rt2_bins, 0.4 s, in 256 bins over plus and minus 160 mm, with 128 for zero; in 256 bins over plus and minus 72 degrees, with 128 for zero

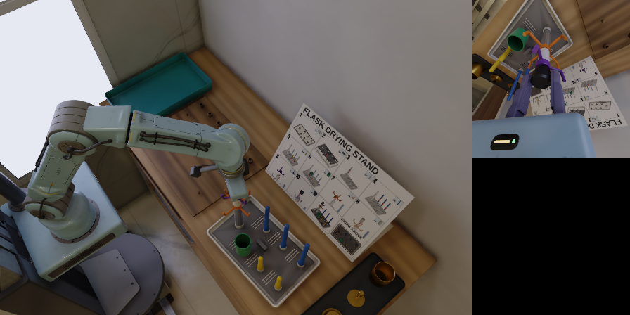R 490 -335 265, 1 0 -100, 36 93 0, 30. Base. Camera 245 -743 1145, 29 45 -84, 80 -60 -5

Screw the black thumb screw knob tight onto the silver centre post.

0 134 121 128 128 128 44 253 128 128 128
